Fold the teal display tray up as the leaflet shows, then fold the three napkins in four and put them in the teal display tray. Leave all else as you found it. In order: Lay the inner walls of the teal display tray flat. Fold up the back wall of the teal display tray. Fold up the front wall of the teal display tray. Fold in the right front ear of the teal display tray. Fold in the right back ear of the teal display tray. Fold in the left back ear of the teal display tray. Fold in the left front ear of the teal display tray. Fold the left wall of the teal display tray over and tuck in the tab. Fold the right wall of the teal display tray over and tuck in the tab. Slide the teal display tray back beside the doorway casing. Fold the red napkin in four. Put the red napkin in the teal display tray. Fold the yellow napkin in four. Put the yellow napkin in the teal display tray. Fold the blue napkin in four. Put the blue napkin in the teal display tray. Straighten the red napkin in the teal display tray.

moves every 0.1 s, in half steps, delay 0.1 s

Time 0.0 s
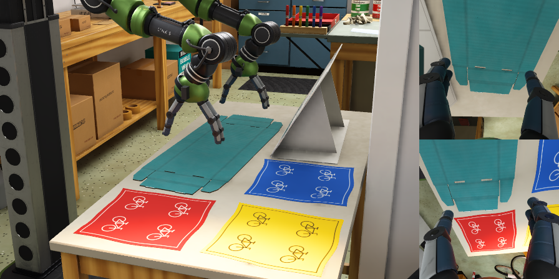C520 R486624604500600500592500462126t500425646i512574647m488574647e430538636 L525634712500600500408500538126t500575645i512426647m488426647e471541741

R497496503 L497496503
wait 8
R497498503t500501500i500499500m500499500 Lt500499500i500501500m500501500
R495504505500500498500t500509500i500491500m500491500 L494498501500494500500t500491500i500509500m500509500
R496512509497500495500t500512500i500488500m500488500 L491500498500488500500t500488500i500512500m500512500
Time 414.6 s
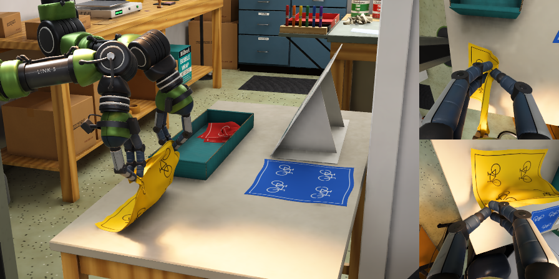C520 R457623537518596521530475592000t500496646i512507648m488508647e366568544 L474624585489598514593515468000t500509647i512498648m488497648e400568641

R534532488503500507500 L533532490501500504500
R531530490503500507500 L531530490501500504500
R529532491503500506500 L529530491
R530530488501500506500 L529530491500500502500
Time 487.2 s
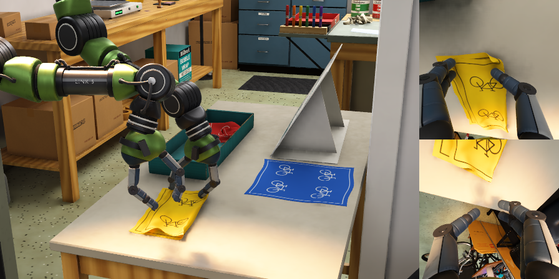C520 R473631524534593486592470526031t500475645i512524647m488523647e385564542 L489654582488599507587514453058t500511645i512435647m488436646e414565633

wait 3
L496494501
L496486501
L498474500
L498466500
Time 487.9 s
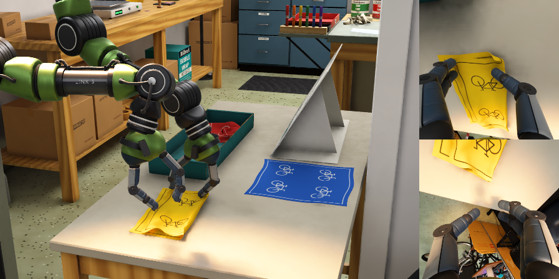C520 R473631524534593486592470526031t500475645i512524647m488523647e385564542 L488653582488599507587514453059t500512645i512435647m488436646e413565633

L498472502
hold
hold
hold
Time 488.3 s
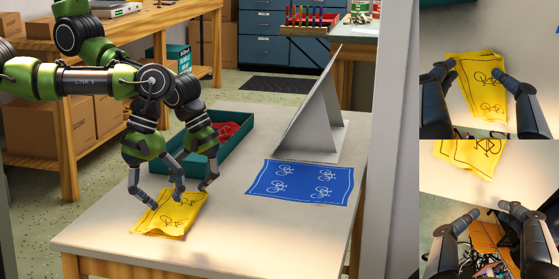C520 R473631524534593486592470526031t500475645i512524647m488523647e384564542 L488649582488599507587514453060t500513645i512436647m488436646e412565634

L494496501500498498500t500510500i500504500m500505500
L487494505497496496500i500512500m500513500
L476490511497494494500t500508500i500512500m500513500
L466488516496492491500i500512500m500513500
L463486519496488489500i500512500m500513500
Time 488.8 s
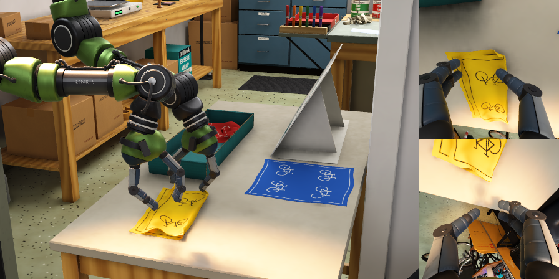C520 R473631524534593486592470526031t500475645i512524647m488523647e384564542 L486648583490599505589512455057t500522645i512446647m488448646e407567637

L461486521494488489500i500512500m500513500
L461486521494488489500i500512500m500512500
L461486521494488489500i500512500m500512500
L466488516496490491500i500512500m500512500
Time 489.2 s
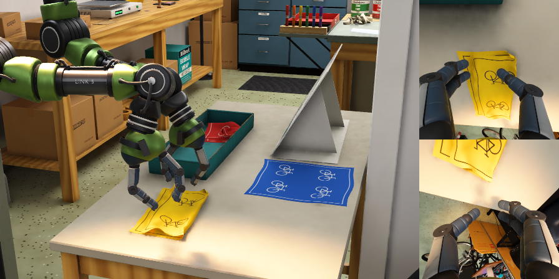C520 R473631524534593486592470526031t500475645i512524647m488523647e385564542 L480646587496600502592504461044t500522646i512460647m488462646e397568644

L476492513497492494500i500512500m500512500
L485494507499496496500i500512500m500512500
L493498505t500499500i500501500m500501500
Lt500494498i500502499m500502499
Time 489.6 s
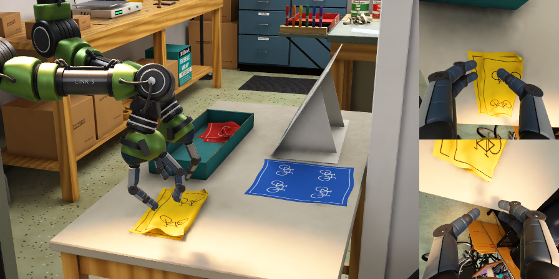C520 R473631524534593486592470526031t500475645i512524647m488523647e385564542 L476645589500600500594500465030t500522646i512474647m488476646e393569647

Lt500499500i500502500m500501500
Lt500496499i500506499m500505499
Lt500493498i500509499m500508499
L496504501t500503500i500502500m500502500
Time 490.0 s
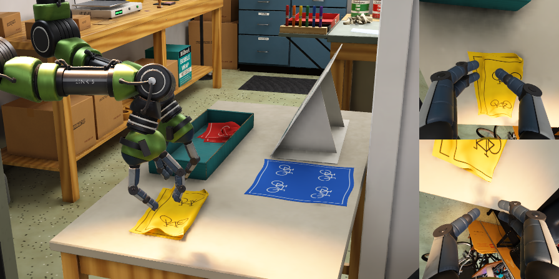C520 R473631524534593486592470526031t500475645i512524647m488523647e385564542 L476645589500600500594500465026t500519645i512475646m488477646e393569647

L496510501t500505501i500501501m500500501
L494520501500500498500
L494526503497500496500
L494532503
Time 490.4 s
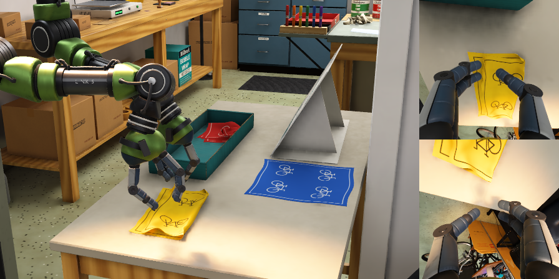C520 R473631524534593486592470526031t500475645i512524647m488523647e385564542 L476646589500600500594500465025t500521645i512478647m488479646e393569647

L494534503497500496500
L496528501
L496520501
L496510501
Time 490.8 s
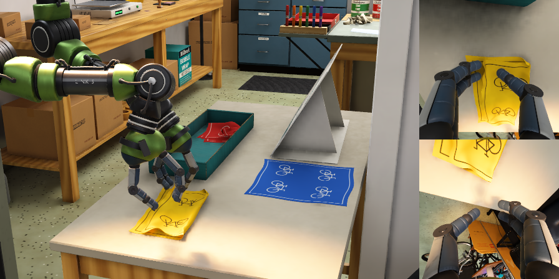C520 R473631524534593486592470526031t500475645i512524647m488523647e385564542 L475652589502600499594498465026t500522645i512479647m488479647e393569647

hold
hold
hold
Lt500497500i500505500m500504500
Lt500496500m500505500
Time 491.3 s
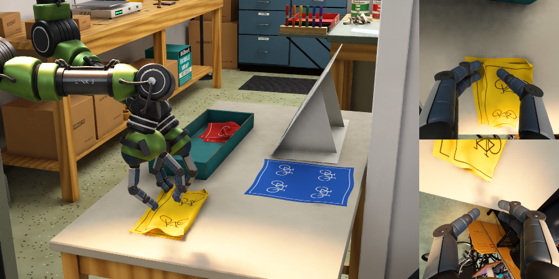C520 R473631524534593486592470526031t500475645i512524647m488523647e385564542 L475653589502600499594497465026t500522645i512479647m488479647e393569647

Lt500496500i500506500m500505500
Lt500496500i500506500m500505500
Lt500496500i500506500m500505500
Lt500496500i500506500m500505500
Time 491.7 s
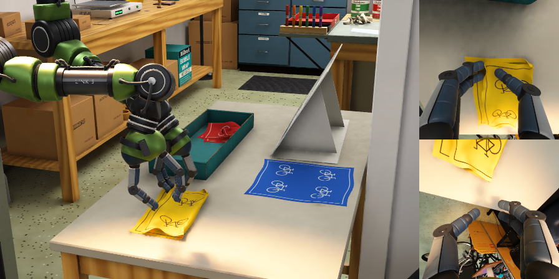C520 R473631524534593486592470526031t500475645i512524647m488523647e385564542 L475653589502600499594497465014t500517645i512486647m488485647e393569647

Lt500496500i500506500m500505500
Lt500496500i500506500m500505500
Lt500496501i500506500m500505500
Lt500496500i500506499m500505500
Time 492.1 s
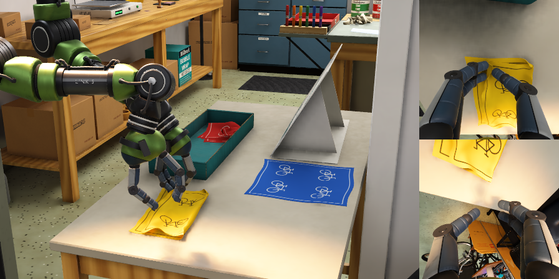C520 R473631524534593486592470526031t500475645i512524647m488523647e385564542 L475653589502600499594497465005t500513645i512491647m488490647e393569647

Lt500495500i500506499m500505500
Lt500494500i500505500m500506500
Lt500495500m500506500
Lt500494499
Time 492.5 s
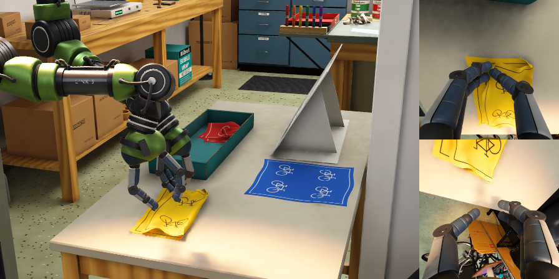C520 R473631524534593486592470526031t500475645i512524647m488523647e385564542 L475653589502600499594497465000t500509646i512497647m488495647e393569647

Lt500496498i500504498m500504498
Lt500492497i500507497m500506497
Lt500491496i500508496m500507496
Lm500507497
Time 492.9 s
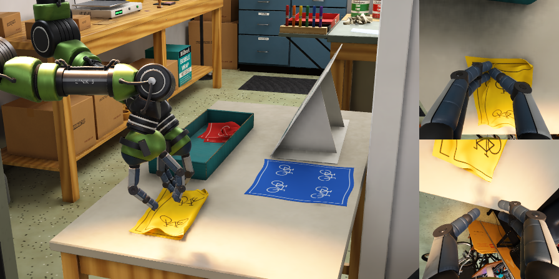C520 R473631524534593486592470526031t500475645i512524647m488523647e385564542 L475653589502600499594497465000t500507646i512497648m488496648e393569647

Li500507497
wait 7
L498496500499500496500
L496490501496500491500
L494482503495500483500
L493478505492500477500
L489480508491498473500
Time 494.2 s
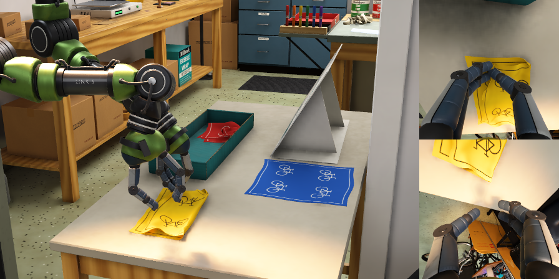C520 R473631524534593486592470526031t500475645i512524647m488523647e385564542 L475652589507600497593493465000t500507646i512497648m488496648e391569649

L485486509489498474500
L483490509489498474500
L481494510491496473500
L479496508491496471500
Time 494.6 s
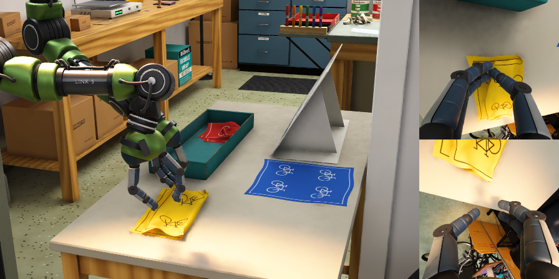C520 R473631524534593486592470526031t500475645i512524647m488523647e385564542 L473649590522597492591476467000t500507646i512497648m488496648e385568655

L477498506491496471500
L475502507489496472500
L475506509489496472500
L473512509491496471500
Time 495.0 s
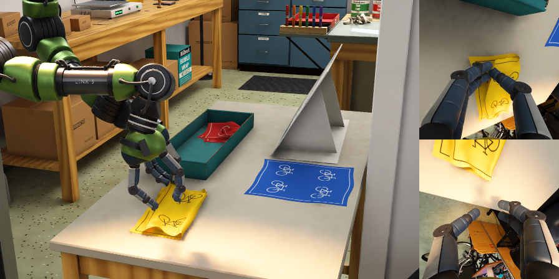C520 R473631524534593486592470526031t500475645i512524647m488523647e385564542 L470649592540591487586458472000t500507646i512497648m488496648e380567662

L473514509491496471500
L477510506492496477500
L483506505493498483500
hold
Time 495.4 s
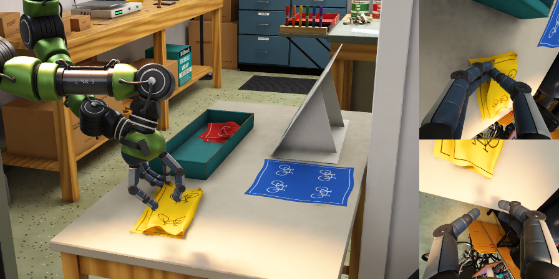C520 R473631524534593486592470526031t500475645i512524647m488523647e385564542 L466651593553584484580445475000t500507646i512497648m488496648e380566664

L494502501
hold
L498500500
hold
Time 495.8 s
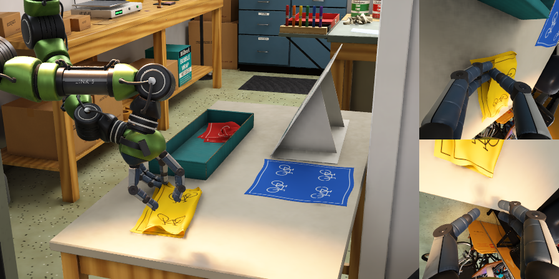C520 R473631524534593486592470526031t500475645i512524647m488523647e385564542 L465651593556581483578442477000t500507646i512497648m488496648e380566665

hold
R496498501498494500500t500496500i500504500m500505500 L500494500
R496496499496488501500t500491500i500509500m500510500 L504490497500500502500
R493494497490476502500m500509500 L507482497501500504500
R493492495489466504500 L513476494503500507500
R493492493485460505500 L513474494504500509500
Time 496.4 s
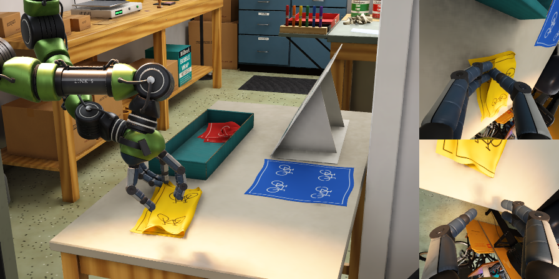C520 R473631523535593486590471532045t500468645i512530647m488531647e384564542 L466650593555582484578442477000t500507646i512497648m488496648e380566665

R493490493485458505500 L515472491504500509500
R492490491485458505500 L515472491502500510500
R491490494485458507500 L513472492502500510500
R491490494485458507500 L513472494504498509500
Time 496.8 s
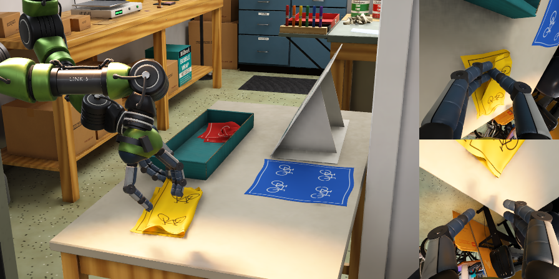C520 R472629522535593486580478555049t500466645i512533647m488533647e380565543 L469646592550585485582448476000t500507646i512497648m488496648e379566664

R493488493485458505500 L513472492503500507500
R491490494485456505500 L513472492504500509500
R493490493483456505500 L513472492502500510500
R491492494483456505500 L513470492502500510500
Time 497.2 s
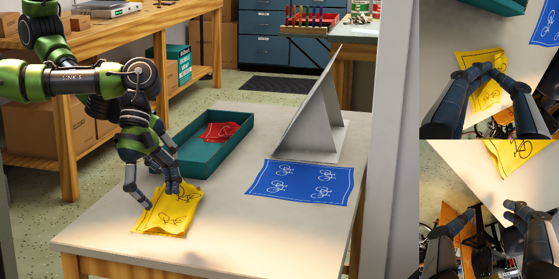C520 R471628521535593487564486576050t500466645i512533647m488533647e376566544 L471641591545588487584453475000t500507646i512497648m488496648e379567663

R491490494485458505500 L513470492502500510500
R491490494485458505500 L515472491502500510500
R491490496485458505500 L513472492500500510500
R491492496487458505500 L512474490500502512500
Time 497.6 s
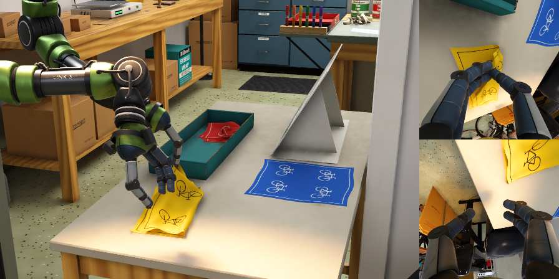C520 R470626520535593488540497592050t500466645i512533647m488533647e370567544 L474636589539591488588459475000t500507646i512497648m488496648e380567660

R491494496489458504500 L510472490500502512500
R491496496492456501500 L512472490500502512500
R491498498498456498500 L512472490500500510500
R489500498502454498500 L513472492498500511500
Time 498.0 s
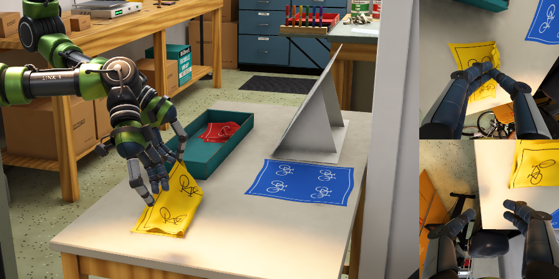C520 R469625519536593490518503598050t500466645i512533647m488533647e366568544 L476632587533593487590465474000t500507646i512497648m488496648e381567659

R488500500502454498500 L511472492498502513500
R488500500502454498500 L512472490498502513500
R488502500502454498500 L512472490500502512500
R492502499504454497500 L512474490500500510500
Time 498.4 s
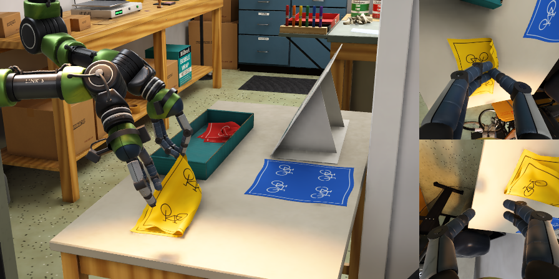C520 R467625519537593501490502600050t500466645i512533647m488533647e359568544 L478628586526595486592471474000t500507646i512497648m488496648e383568656

R491504498504454497500 L513472492500500510500
R492502499504454497500 L513472492498500513500
R490502500502456498500 L513472492498502513500
R490502500501456496500 L513472492498502513500
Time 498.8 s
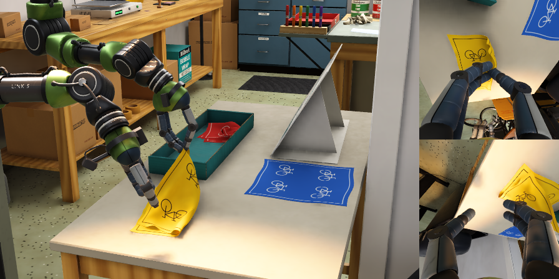C520 R466626519536592515460500592050t500466645i512533647m488533647e354569544 L480623584519597486594478473000t500507646i512497648m488496648e388568652

R489502498501454496500 L513472492500502512500
R489502498504454497500 L512472490500502512500
R492502499504454497500 L510472490500502512500
R492502499502454498500 L510472490498502513500
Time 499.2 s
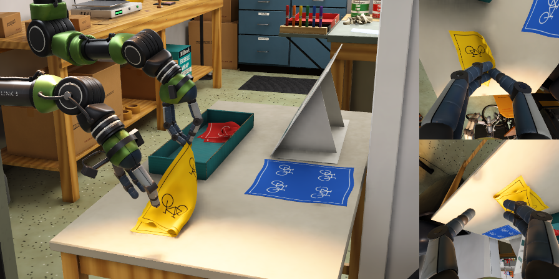C520 R464627519532592524440500580050t500466645i512533647m488533647e353569545 L482619582513598485595484472000t500507646i512497648m488496648e391569649

R492502499502456498500 L511472492498500511500
R494500499502464498500 L509478494499500508500
R496500499502474500500 L507484497499500506500
R496500501500484500500
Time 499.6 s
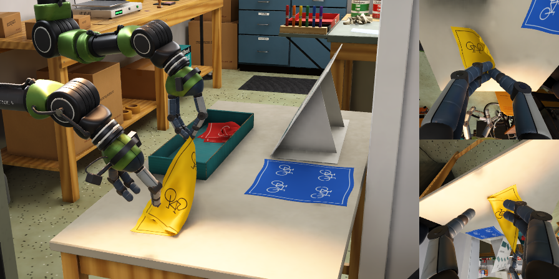C520 R463627519526591533422500562050t500466645i512533647m488533647e355569544 L484614581506599484595490472000t500507646i512497648m488496648e395568646

hold
hold
L498498500
hold
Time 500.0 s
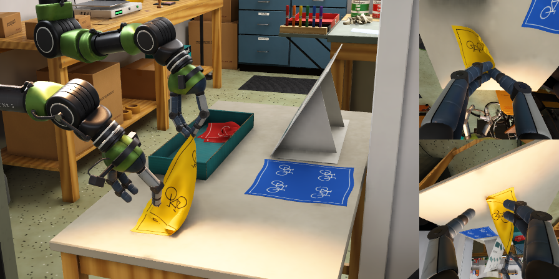C520 R463627519524591535417500556050t500466645i512533647m488533647e356569544 L485613580504599484596491472000t500507646i512497648m488496648e396568645

hold
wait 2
R495502507498496500500t500505500i500495500m500495500 L506506501502500500500
R494504513493492503500 L516514499
R491508526487486506500i500495500m500494500 L530528496504500501500
